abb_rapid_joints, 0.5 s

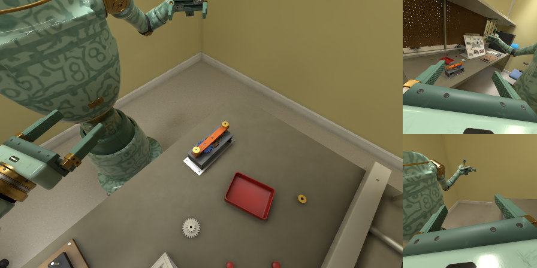R joints 55 39 -32 96 -72 95 -97, 451 -109 299, -31 95 -7, 94 32 9, 110. L joints -25 32 72 126 -74 99 -85, 282 395 299, 63 -77 -8, -78 -63 -6, 110. Torso joints 285. Base. Camera 791 -118 588, -38 44 -82, 76 65 0
T_ROB_R: MoveAbsJ [54.7,39.0,-31.7,96.4,-72.1,95.3,-97.0], vmax, fine, tool0;
T_ROB_R: g_MoveTo 110.0;
T_ROB_L: MoveAbsJ [-25.0,32.3,72.2,125.9,-74.5,98.5,-84.7], vmax, fine, tool0;
T_ROB_L: g_MoveTo 110.0;
Set_torso [285.5];
Set_base [0.0,0.0,0.0];

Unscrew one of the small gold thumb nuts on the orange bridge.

T_ROB_R: MoveAbsJ [54.7,39.1,-31.6,96.4,-72.0,95.3,-97.0], vmax, fine, tool0;
T_ROB_L: MoveAbsJ [-25.0,32.3,72.3,126.0,-74.4,98.5,-84.6], vmax, fine, tool0;
Set_base [67.7,94.8,-1.2];
